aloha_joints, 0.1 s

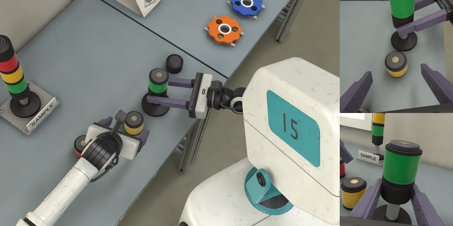R joints 8 22 -25 110 -126 34 -29, 532 -15 85, 66 72 -21, 74 -67 0, 55. L joints 61 61 -71 129 -118 54 20, 452 113 94, 43 -49 -76, -75 -66 0, 100. Torso joints 389. Base. Camera -37 349 1249, 37 -28 -89, -49 -87 7
[1.068, 1.069, -1.247, 2.256, -2.064, 0.946, 0.355, 0.78, 0.142, 0.375, -0.435, 1.928, -2.200, 0.589, -0.506, 0.43, 0.389, 0.000, 0.000, 0.000]

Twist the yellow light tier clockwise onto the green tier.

[1.063, 1.051, -1.251, 2.243, -2.077, 0.947, 0.357, 0.78, 0.143, 0.378, -0.436, 1.926, -2.193, 0.584, -0.513, 0.34, 0.389, 0.000, 0.000, 0.000]
